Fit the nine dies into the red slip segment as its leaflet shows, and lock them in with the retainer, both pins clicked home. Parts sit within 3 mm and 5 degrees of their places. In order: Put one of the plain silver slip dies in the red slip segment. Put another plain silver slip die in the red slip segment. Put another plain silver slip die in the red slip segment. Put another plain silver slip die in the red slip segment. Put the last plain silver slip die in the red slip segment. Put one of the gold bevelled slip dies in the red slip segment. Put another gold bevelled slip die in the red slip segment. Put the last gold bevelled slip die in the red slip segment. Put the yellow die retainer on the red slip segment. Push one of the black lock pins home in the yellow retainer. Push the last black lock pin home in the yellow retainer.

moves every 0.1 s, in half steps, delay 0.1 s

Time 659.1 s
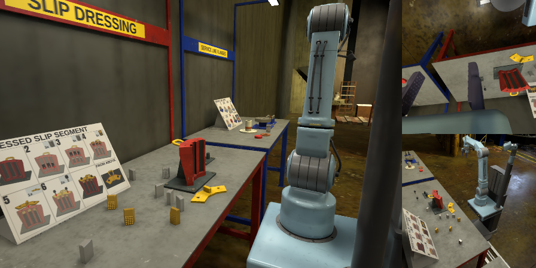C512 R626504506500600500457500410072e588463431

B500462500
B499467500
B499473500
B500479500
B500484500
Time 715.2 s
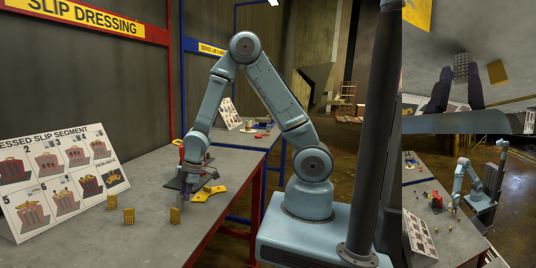C512 R487599440480597487551499414025e535477452

R525410529500506500500
R544412550500524500500
R559422570500544500500
R567436585500562500500
R566448592500572500500
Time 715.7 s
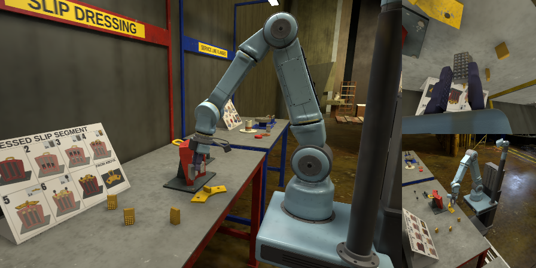C512 R498575454477597493529500404025e560465447

R552452596498574499500
R534454605498576499500
R512454612501578498500
R496454614501578498500
R478458613500572500500
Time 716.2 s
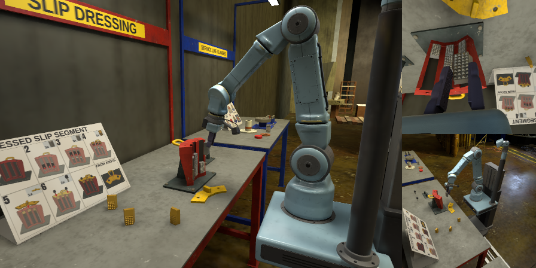C512 R508562481478597509459499409025e574462443

R469462608500564500500
R469472589500546500500
R473480572502532501500
R483492548503518500500
R492504525501508498500
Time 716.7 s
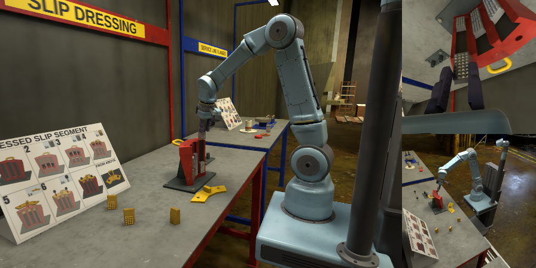C512 R501554505485597517423499437025e565465451

R497506510500502500500
hold
hold
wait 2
R500506500
R500514500502500501500
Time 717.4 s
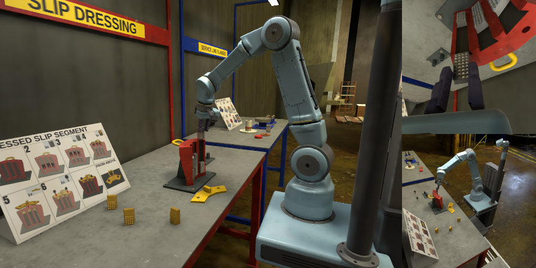C512 R501555507485597518422499438025e563466453

R501518498
R501518498
R500524500
R500534500
R500544500
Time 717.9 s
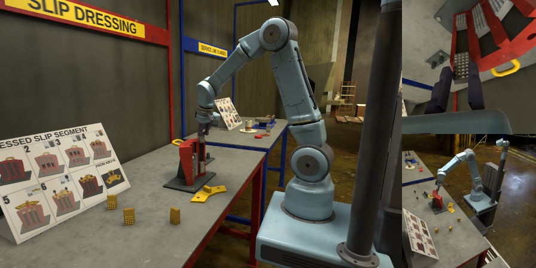C512 R501559507484597518422499438025e561466454

R500552500
R500556500
R500556500
R500548500
R501542498
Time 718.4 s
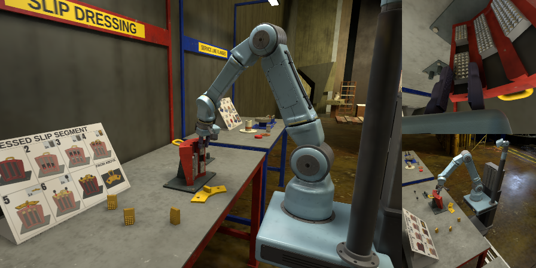C512 R500574508484597518422499438025e554470459

R501530498
R500518500500500500515
R500508500500500500504
hold
hold
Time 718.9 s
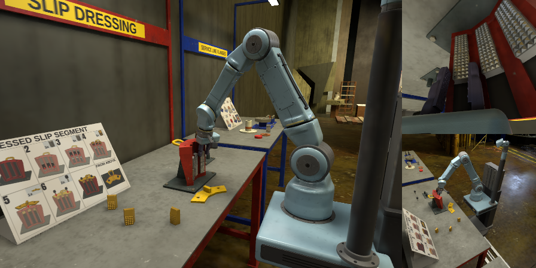C512 R500582507484597518422499438029e550472462

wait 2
R512492476
R524486450500502500500
R522484422500506500500
R507492404500508500511
R481500395500512500500e501490446
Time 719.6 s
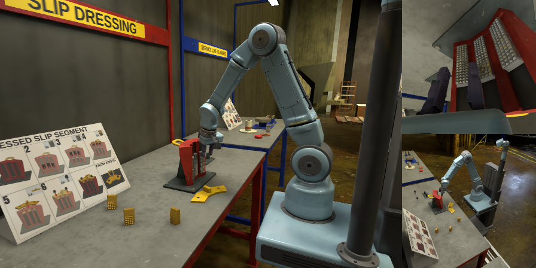C512 R504579498485597519420499440029e554469454

R457506396498514499500e481500455
R439512402498516499500
R426516401500518500500
R420520406500518500500
R412520412500520500500
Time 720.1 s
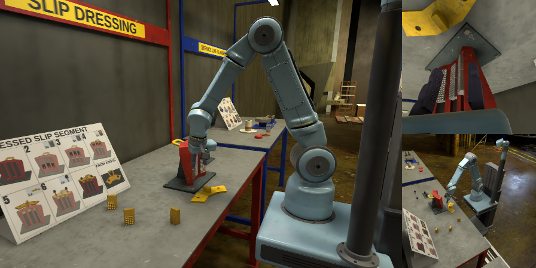C512 R494581472487597520414499450040e547470440

R404520424500520500500
R397518436500520500500
R386518449500520500500
R385518463500518500500
R380518475499518502500
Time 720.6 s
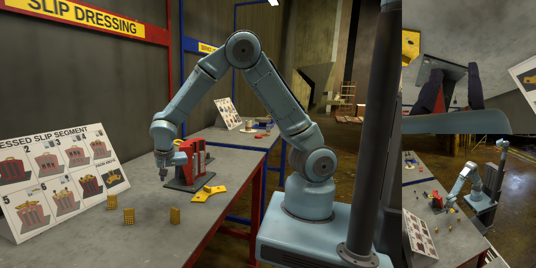C512 R465586450492597523405500469040e527482427

R379518479499516502500
R383516480500514500500
R392516482500512500500
R407516487499510502500
R421518491500508503500
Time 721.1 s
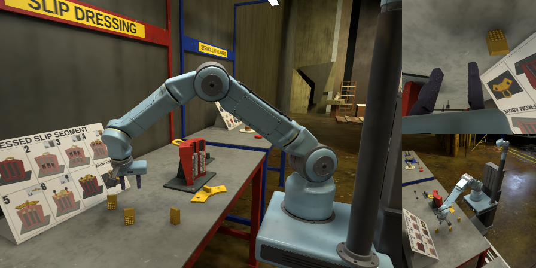C512 R433591443496597524401500484040e506504423

R444518495
R469518497
R487512500500500500500
hold
hold
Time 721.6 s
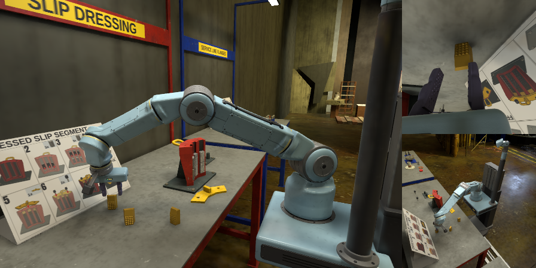C512 R420596441497597524401500488040e497518423

hold
R499516502500502500500
R497532500500504500500
R497538500500504500500
R498536499
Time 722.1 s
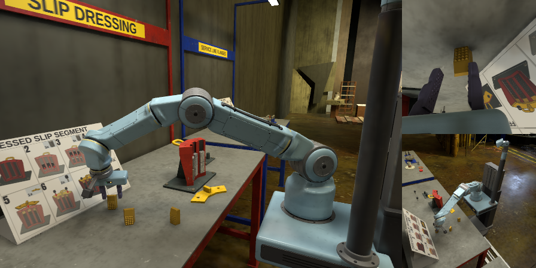C512 R420599441497597524401500489040e496520423

R498530499
R500520500
R500510500
hold
R500500500
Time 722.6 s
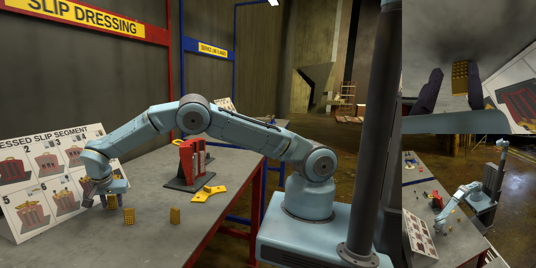C512 R419606441497597524401500490040e495524423

R500500500500500500460
hold
hold
hold
hold
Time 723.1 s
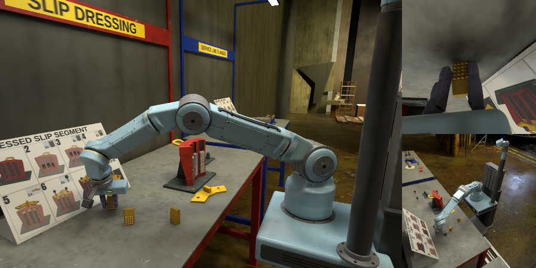C512 R419606441497597524401500490025e495524423

hold
hold
hold
R506476505
R517454511500496500500
R541434526500484500500
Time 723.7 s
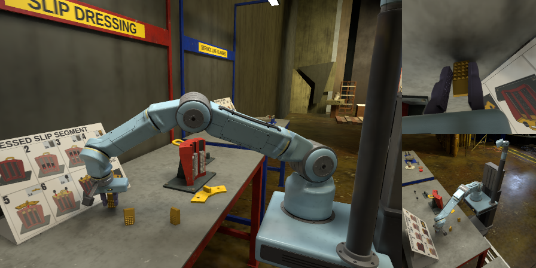C512 R420603442497597524401500490025e495523423

R563428540500470500500
R578424550500458500500e573384543
R584432550500450500500
R584438552501446498500
R585438554501442498500
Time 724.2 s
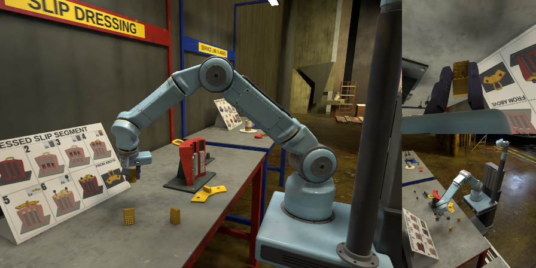C512 R439584454488597521411499455025e512496432

R586438557500438500500
R587438555500436500500
R587438552501436498500
R581442550501440498500
R582442551500444500500
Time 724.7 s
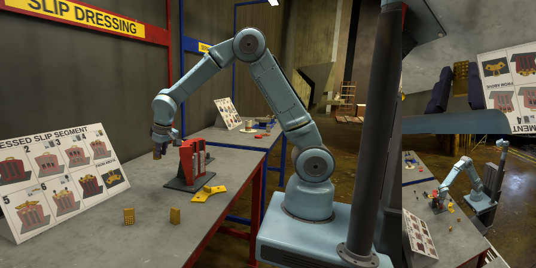C512 R460569467479597513446500416025e538475447

R582442548500448500500
R584444550501452498500
R582446551500458497500
R577460549498468499500
R566482543500480500500
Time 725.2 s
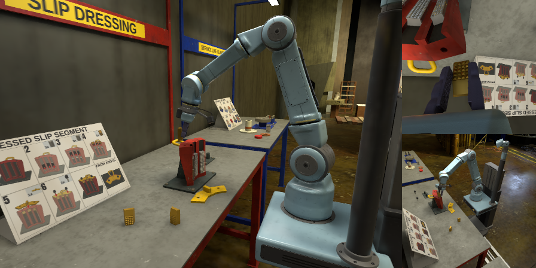C512 R485553482476597501493500400025e562466453

R548508533500490500500
R529532522500496500500
R514538512
R506530505
R502516501
